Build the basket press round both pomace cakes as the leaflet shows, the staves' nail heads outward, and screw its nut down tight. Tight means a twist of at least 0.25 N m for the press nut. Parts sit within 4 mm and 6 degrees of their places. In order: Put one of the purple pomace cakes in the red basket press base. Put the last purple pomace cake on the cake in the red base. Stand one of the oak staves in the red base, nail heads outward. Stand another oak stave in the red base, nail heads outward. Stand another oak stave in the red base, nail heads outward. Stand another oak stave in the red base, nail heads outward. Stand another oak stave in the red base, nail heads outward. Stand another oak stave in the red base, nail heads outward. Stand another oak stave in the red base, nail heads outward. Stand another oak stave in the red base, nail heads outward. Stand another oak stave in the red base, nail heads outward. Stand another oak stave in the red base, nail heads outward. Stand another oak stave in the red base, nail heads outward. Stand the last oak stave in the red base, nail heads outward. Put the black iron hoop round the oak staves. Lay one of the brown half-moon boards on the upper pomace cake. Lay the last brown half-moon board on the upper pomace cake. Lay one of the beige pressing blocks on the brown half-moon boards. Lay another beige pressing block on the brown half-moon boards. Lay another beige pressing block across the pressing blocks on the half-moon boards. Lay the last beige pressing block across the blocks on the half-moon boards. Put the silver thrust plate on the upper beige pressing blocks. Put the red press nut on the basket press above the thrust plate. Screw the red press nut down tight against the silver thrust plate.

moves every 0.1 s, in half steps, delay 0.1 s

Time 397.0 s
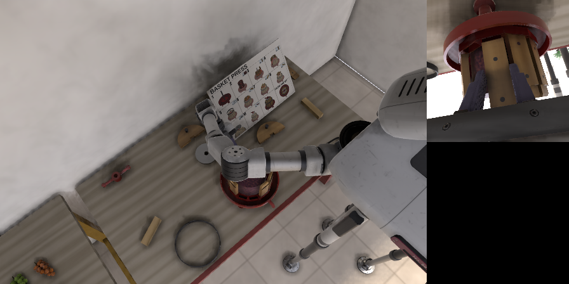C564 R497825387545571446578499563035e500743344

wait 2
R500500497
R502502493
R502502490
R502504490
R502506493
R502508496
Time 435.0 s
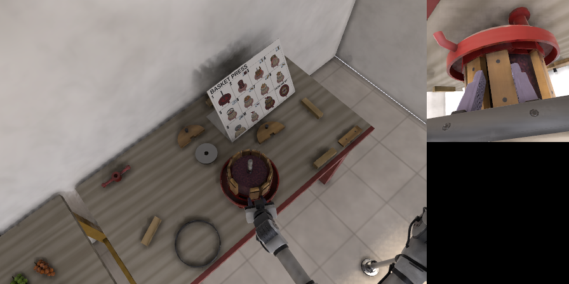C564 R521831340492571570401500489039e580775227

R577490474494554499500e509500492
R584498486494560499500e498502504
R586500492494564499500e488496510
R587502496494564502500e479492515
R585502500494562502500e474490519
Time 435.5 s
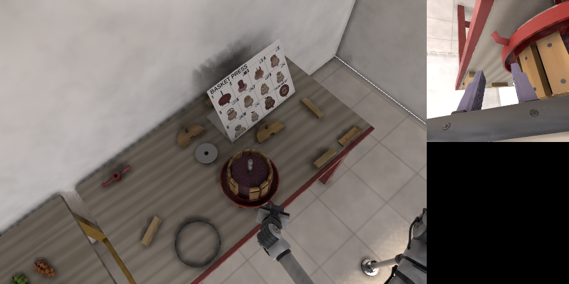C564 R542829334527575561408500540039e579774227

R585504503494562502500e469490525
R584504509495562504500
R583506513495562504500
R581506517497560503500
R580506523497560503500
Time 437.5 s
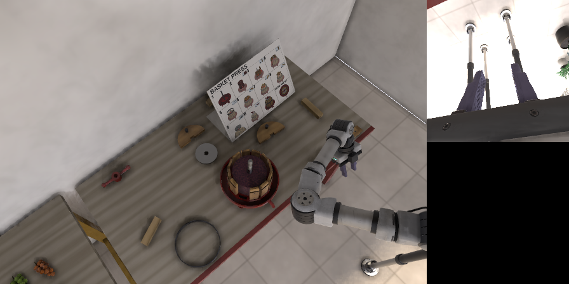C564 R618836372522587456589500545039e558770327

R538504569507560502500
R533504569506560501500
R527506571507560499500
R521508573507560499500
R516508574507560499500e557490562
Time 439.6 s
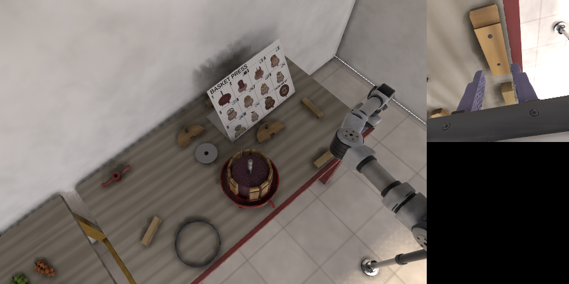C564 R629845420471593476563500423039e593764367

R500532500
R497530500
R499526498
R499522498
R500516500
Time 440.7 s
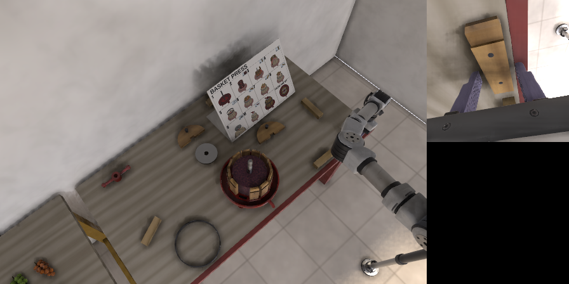C564 R629855419471593476563500423051e594769367

hold
hold
hold
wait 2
R500500500500500500494
R500492500
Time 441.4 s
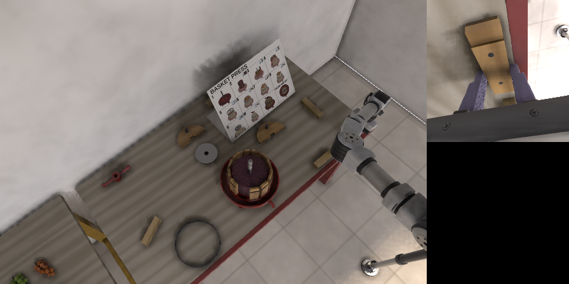C564 R629855419472593477563500423035e594769367

R500480500
R498462491505496496500
R498442476510494490500
R499436457516492482500e418480446
R498442437521490475500
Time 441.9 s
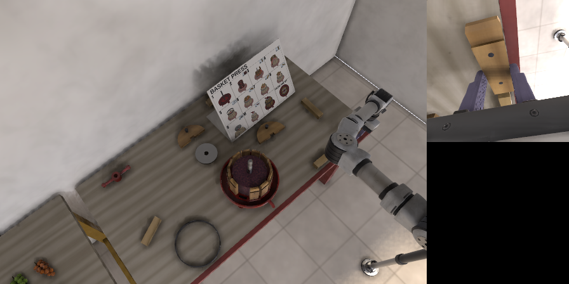C564 R629844414479596483566501425035e583763360

R496448426523488474500
R497446423523488474500
R497446423521488475500
R497448423522490477500
R499454432524490478500
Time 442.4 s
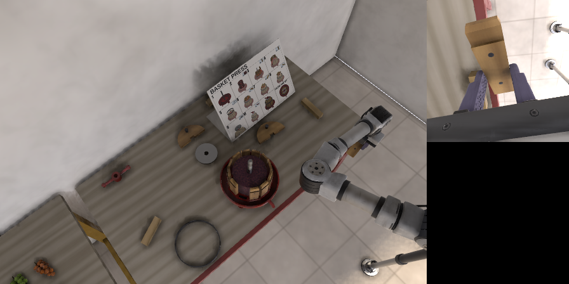C564 R628829394503600505574501433035e559762332

R500462446522490480500
R501472463516492485500
R501484479511496488500
R500492490505498493500
hold
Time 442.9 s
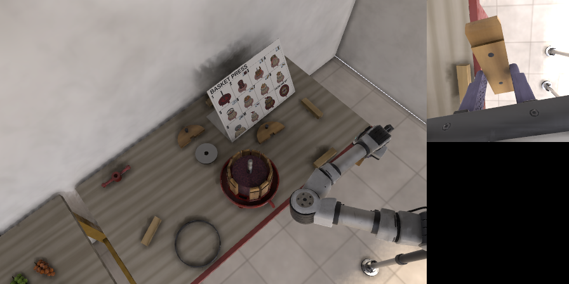C564 R628823384515597519578500437035e552764314

hold
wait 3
B501502500
B501505500
B501508500
B502512500
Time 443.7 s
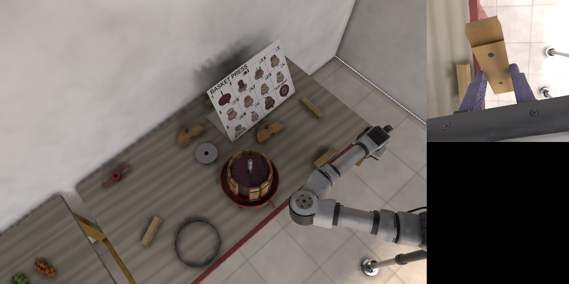C564 R626823384515597519578500437035e550764313

B503515500
R499500498502500499500 B503518500
B503522500
B504525500
B505527500
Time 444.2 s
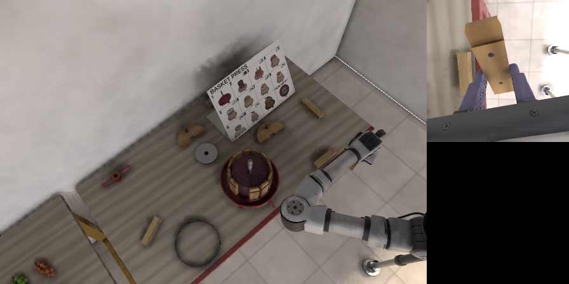C564 R618823379515597519578500437035e541764307

B505530500
R501500502 B505533500
B505535500
B506537500
B506538500
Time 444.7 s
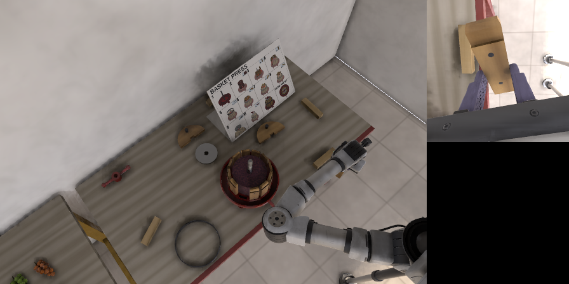C564 R602823370516597519578500437035e525764298

B507540500
B507542500
B507543500
B507544500
B507544500
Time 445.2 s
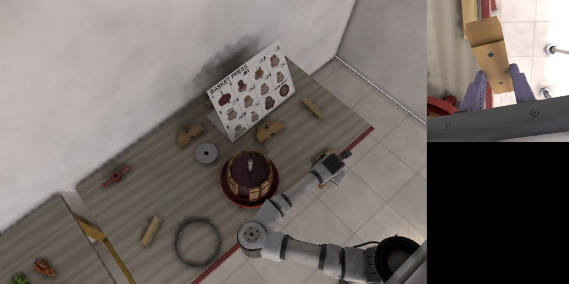C564 R583823358516597519578500437035e505764286

B507545500
B507545500
B507545500
B507544500
B507543500
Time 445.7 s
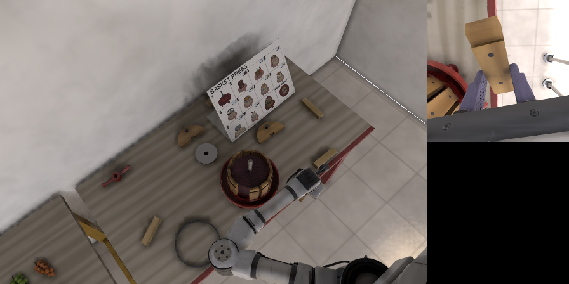C564 R561823346516597519578500437035e483764274

B507542500
B507541500
B507540500
B506538500
B506536501
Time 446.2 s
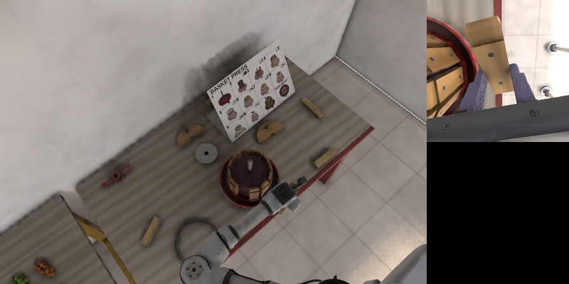C564 R541823335516597519578500437035e464764262

B505534501
B505532500
B505529499
B504526500
B504523500
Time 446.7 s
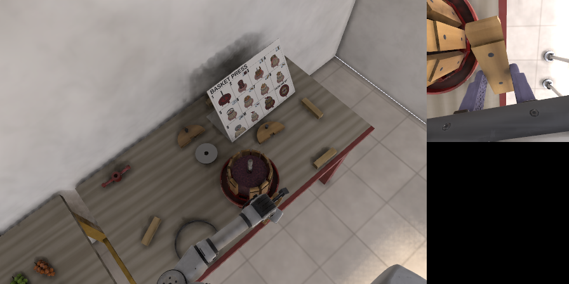C564 R526823326516597519578500437035e449764254

B503520500
B503517500
B502514500
B502510500
B501507500
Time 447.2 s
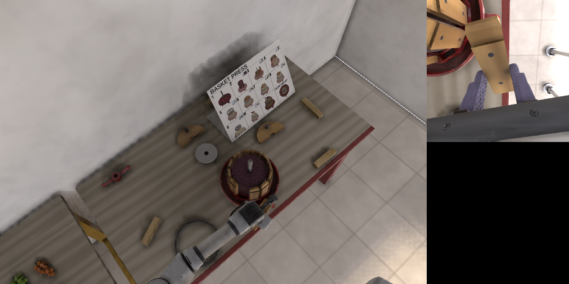C564 R517823321516597519578500437035e441764249

hold
hold
hold
hold
hold
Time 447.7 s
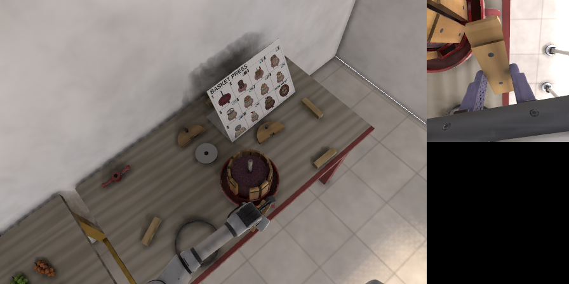C564 R517823320516597519578500437035e441764249

hold
R498500504505498496500
R495500507511494491500
R489498514523490484500
R483496524532488476500
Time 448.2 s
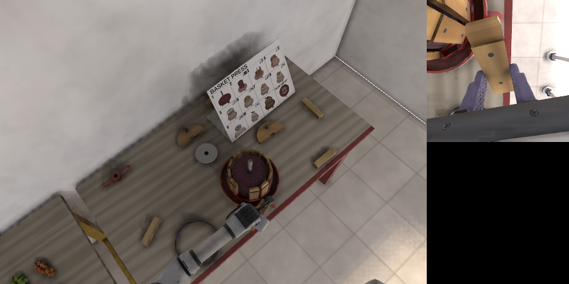C564 R516823321519595525580500440035e440768242

R474494531540484473500
R465492536544482472500
R462492539547482472500
R459492538547482475500
R461490534548482477500
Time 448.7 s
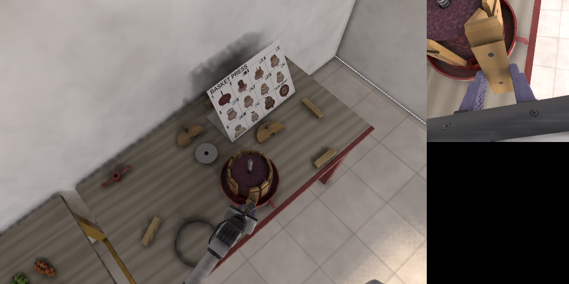C564 R507821330534570563588500453035e446786212

R467490532548482479500
R481500544539486484500
R497510554527490489500
R507514543515494493500
R509508527
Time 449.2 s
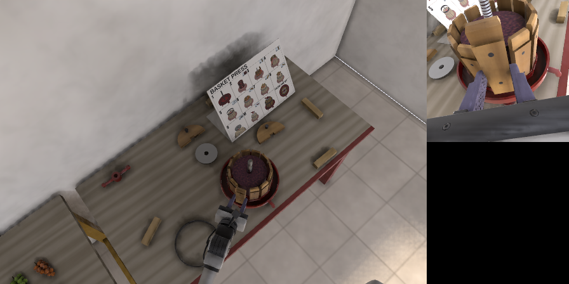C564 R502821341533541585593500464035e457801205

R507504515
R505504509
hold
hold
hold
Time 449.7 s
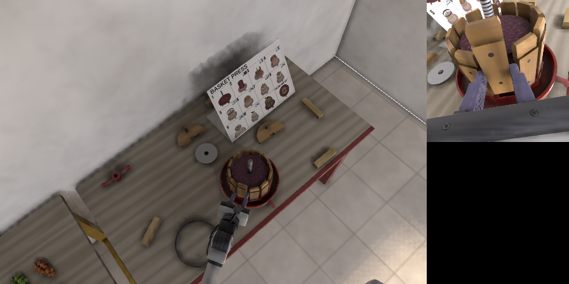C564 R503823345533538587594500465035e460805208

R500502500
R501506502
R504510502
R504512502
R503510500
R501508502500502500500
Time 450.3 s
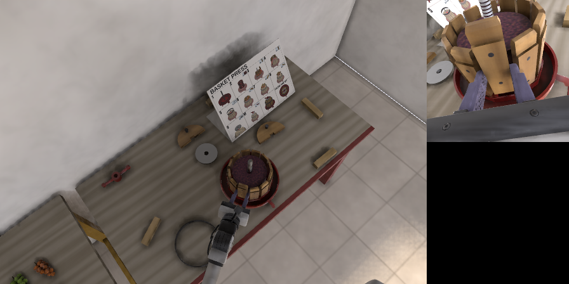C564 R504825346533538587594500465035e461806208

R501508502
R501506502
R500504500
hold
hold
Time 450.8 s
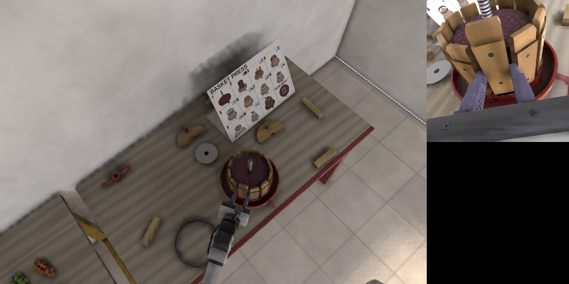C564 R504827346533538586593500464035e460806209

hold
R501500502
R503502503502500499500
R501506504
R501508502
R500508500
R499510498
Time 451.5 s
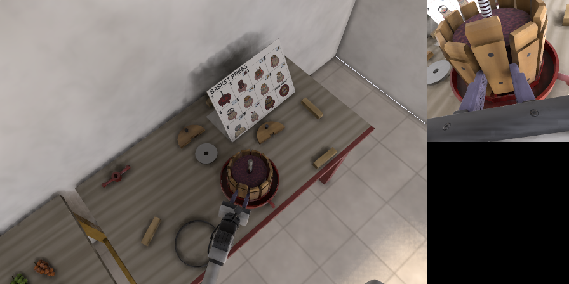C564 R505828347534537586593500464035e461806209

R499512498
R500512500
R500510500
R500510500
R500512500
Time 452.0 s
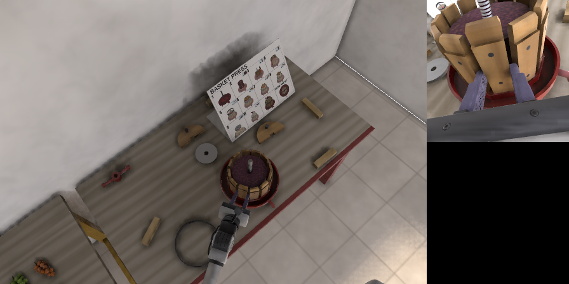C564 R504831346533537586593500464035e461807209

R501512502
R501508502
R500504500
R500504500
hold
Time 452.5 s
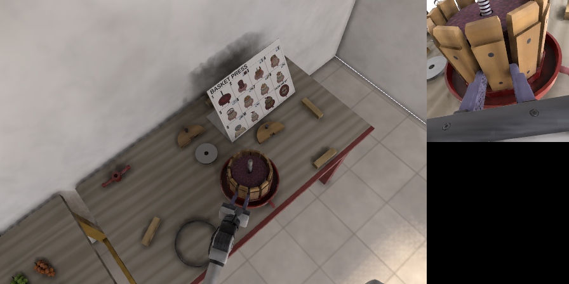C564 R504833346533537586593500464035e461807209

hold
R501500502500500500514
R501500502500500500504
R499500498
R496498488
R489494473498502501500
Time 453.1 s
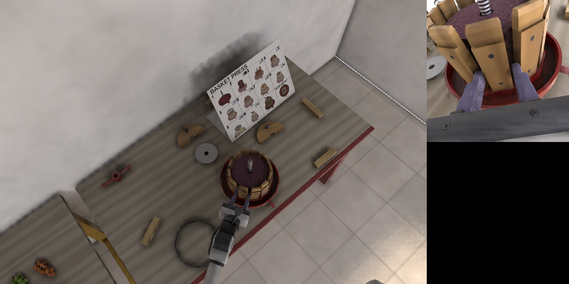C564 R504833346533537587593500464039e461807208

R477486459491510505500
R467484452479522509500e404362506
R461494465469532515500e402344541
R460506479465538520500e428368561
R453514484465542523500e453400563
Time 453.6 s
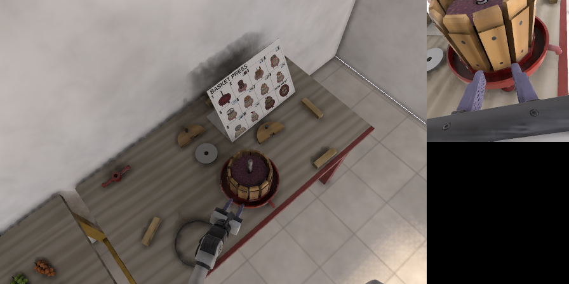C564 R497831337542552575587500451039e445783209

R445516483467542526500
R438516483469542528500
R433516484471542531500
R431516484474542534500
R429516483475542536500
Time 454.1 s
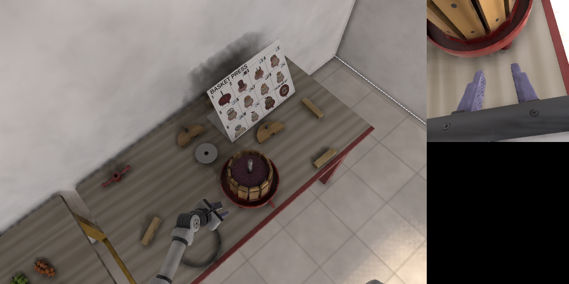C564 R480835332545583533559500419039e437759229

R431516481479542538500
R432514483483540539500
R436512488487540541500
R443512490489540540500
R455516492491534536500
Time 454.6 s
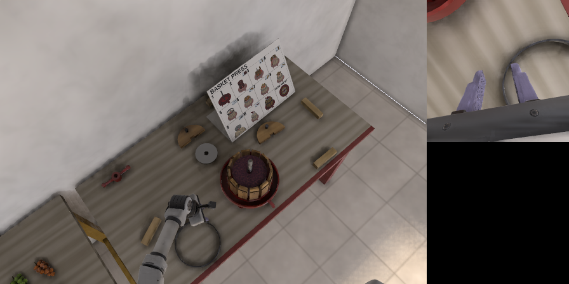C564 R462839328519598505523501403039e438747243

R465522495495526529500
R477524498499518518500
R490524498499508508500
R497516500500502503500
hold
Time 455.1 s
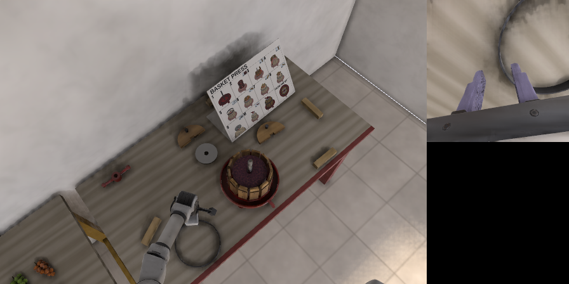C564 R455844327501600500505500400039e439745248

hold
R502504499500500500487
R502514499
R500526497498500501500
R501534494
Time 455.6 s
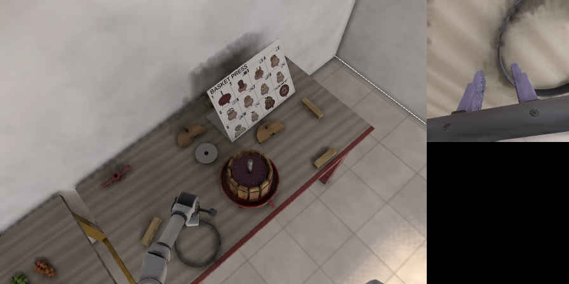C564 R456846327501600500505500400039e439746248

R501536494
R502532496
R500522497
R500514500
hold
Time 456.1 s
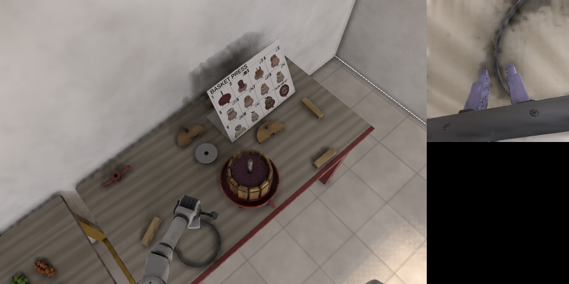C564 R456855326500600499505499400026e439751249

hold
hold
R500500500500500500474
hold
hold
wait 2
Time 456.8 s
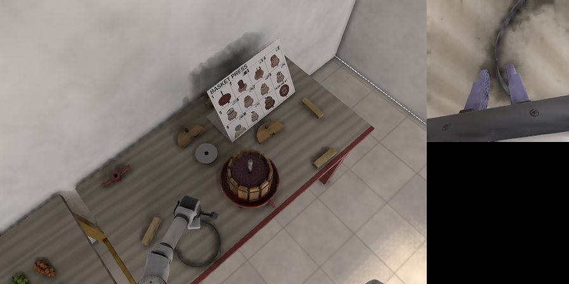C564 R456855326500600499505499400010e439751250

hold
hold
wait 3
R502492499
R502478499500498500500
R501448502500496500500
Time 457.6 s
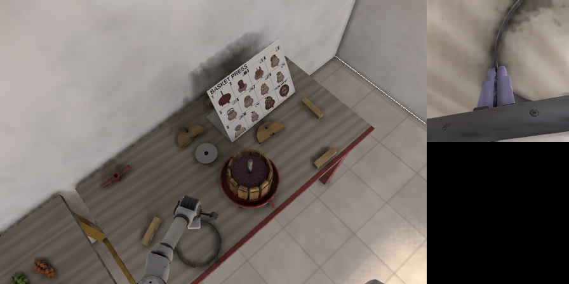C564 R456853326500600500505500400002e439750249

R504416505498494501500
R506392511497492500500
R510382515499490498500
R510378515499488498500
R510378515497488500500
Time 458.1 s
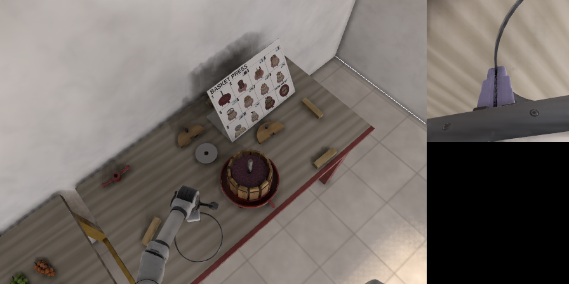C564 R458825329500600501514501401002e439734246

R511378517497486500500
R512378518498484501500
R516378523500480500500
R524382530499478498500e515462516
R530392540499474498500e515480531
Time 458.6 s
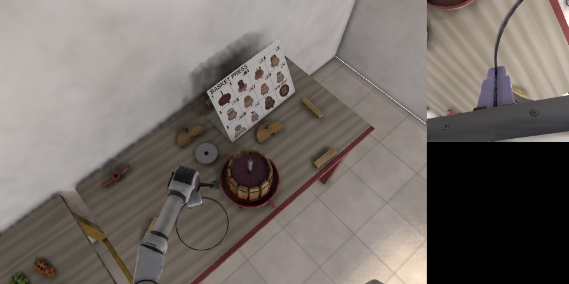C564 R462792335500600500531500405002e443718247

R537408555498466501500e518494555
R545434569498460501500e522506572
R557468580499454498500
R562492586499452498500
R566500588500452500500
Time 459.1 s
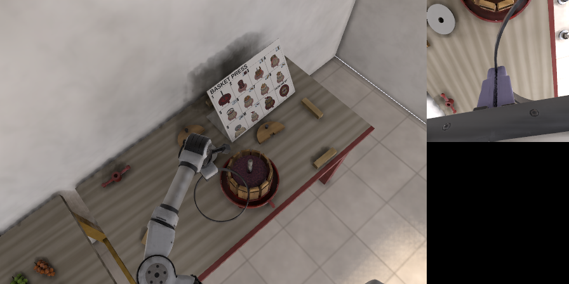C564 R475778354501600500565499424002e451718267

R565510584500450500500
R559522579500448500500
R546546566500452500500
R533580548502462499500
R520600528502476499500
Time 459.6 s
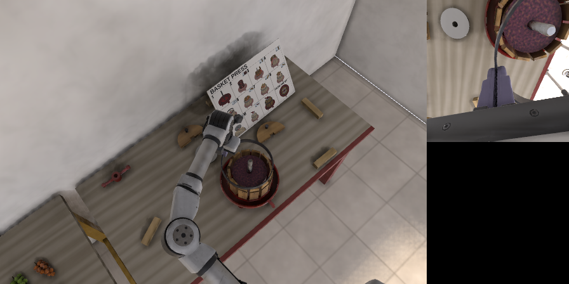C564 R490788372500600500592500461002e464723287

R507596515499488498500
R499576508
R498552504
R500530500502500499500
R502514499
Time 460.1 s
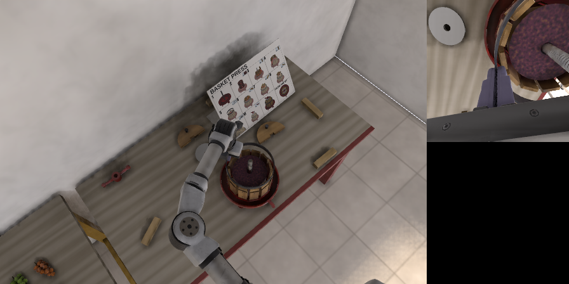C564 R490806375500600500594500466002e465732291

R500506497
hold
hold
R500498500499500496500
hold
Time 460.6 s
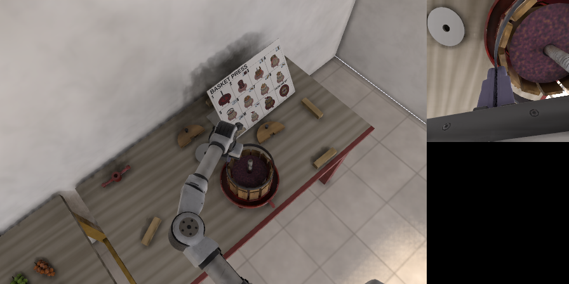C564 R491808375500600500594500466002e464733290

hold
R502500499499500498500
R502504496497500500500
R502508496496500498500
R500510497
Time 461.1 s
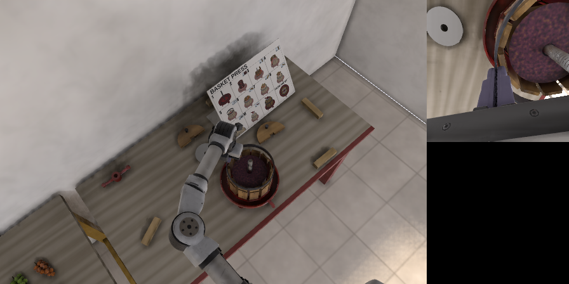C564 R491809374501600499594499466002e465734291

R500510497
R500510497
R502510499
R500508500
R500508500
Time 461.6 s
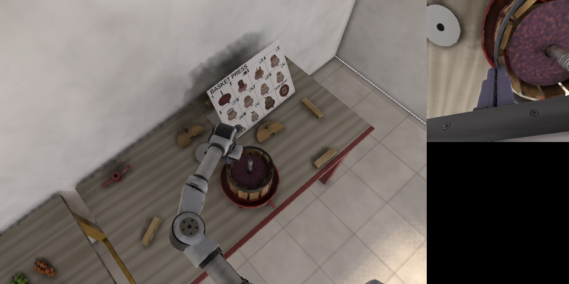C564 R491812374501600498594499466002e464735291

R500508500
R500508500
R500506500
R502504499
hold
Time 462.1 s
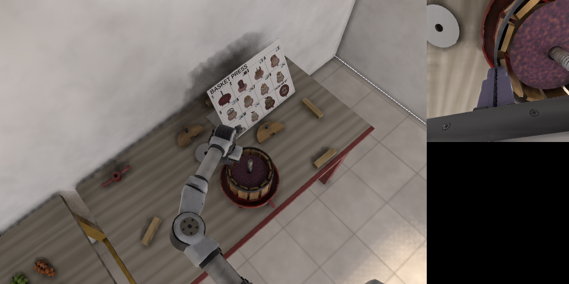C564 R490814374501600499594499466002e464737291

hold
hold
R500504500
R500508500
hold
R500500500
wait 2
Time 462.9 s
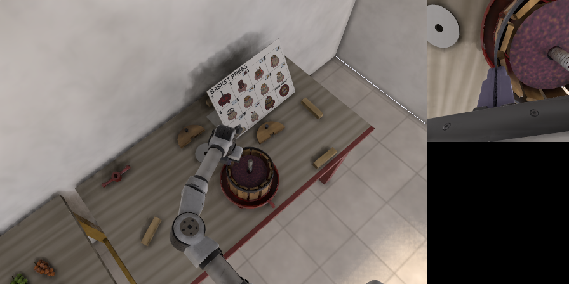C564 R490814374501600499594499466002e464737291

hold
hold
hold
R502500499500500500534
hold
hold
